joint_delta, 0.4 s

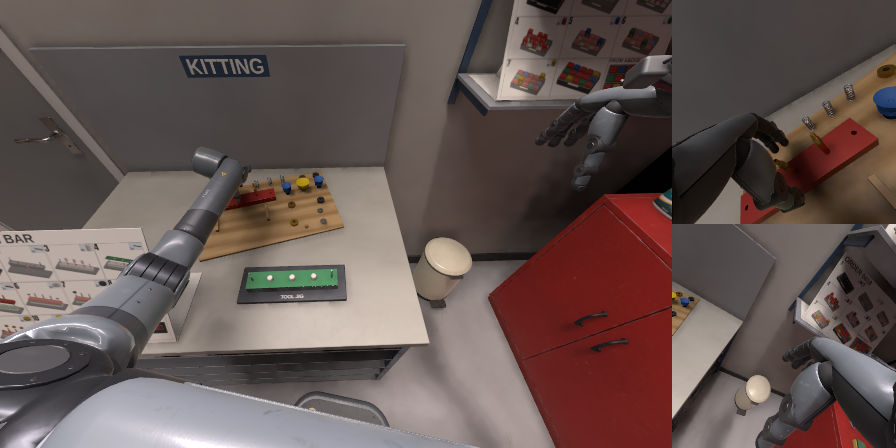R joints 53 105 -31 130 88 -70 50, 521 -295 1266, 0 0 -100, 100 0 0, 96, tips 17 -13 122, 29 106 123, 6 107 125, -18 107 121. L joints 33 33 -9 59 18 -58 31, 699 470 915, 0 -1 -100, -89 -45 0, 64, tips 16 -6 124, 27 -87 125, 6 -87 124, -13 -40 66. Torso joints 749. Base. Head 10 50. Camera 126 13 1499, 63 11 -77, 17 -98 0

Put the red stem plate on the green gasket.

L507483487437492557502499t500500500i500500500m500500500r500500500
